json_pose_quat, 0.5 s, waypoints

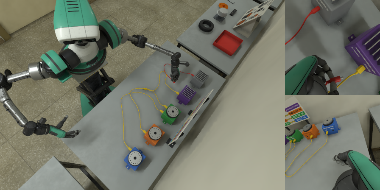R 328 -352 190, -14 81 -57, 96 -4 -29, 96, tips 15 -12 123, 21 106 124, 4 106 125, -13 107 122, -28 104 102. L 541 428 68, 30 -75 -59, -20 -65 73, 2, tips 18 -34 106, 19 -57 108, 7 -45 64, -10 -42 57, -22 -41 52. Base. Camera 763 -295 1207, -25 36 -90, 71 70 9
{"right": {"position": [0.328, -0.352, 0.190], "rotation": [0.404, -0.683, -0.563, -0.230], "gripper": 0.096, "thumb": [0.015, -0.012, 0.123], "index": [0.021, 0.106, 0.124], "middle": [0.004, 0.106, 0.125], "ring": [-0.013, 0.107, 0.122], "little": [-0.028, 0.104, 0.102]}, "left": {"position": [0.541, 0.428, 0.068], "rotation": [0.414, 0.892, -0.031, 0.180], "gripper": 0.002, "thumb": [0.018, -0.034, 0.106], "index": [0.019, -0.057, 0.108], "middle": [0.007, -0.045, 0.064], "ring": [-0.010, -0.042, 0.057], "little": [-0.022, -0.041, 0.052]}, "base": [0.000, 0.000, 0.000]}

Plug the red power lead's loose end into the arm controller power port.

{"right": {"position": [0.327, -0.353, 0.190], "rotation": [0.404, -0.683, -0.563, -0.229]}, "left": {"position": [0.581, 0.446, 0.045], "rotation": [0.450, 0.845, 0.150, 0.245], "gripper": 0.000, "thumb": [0.019, -0.042, 0.102], "index": [0.020, -0.049, 0.104], "middle": [0.007, -0.045, 0.063], "ring": [-0.011, -0.042, 0.057], "little": [-0.022, -0.042, 0.051]}}
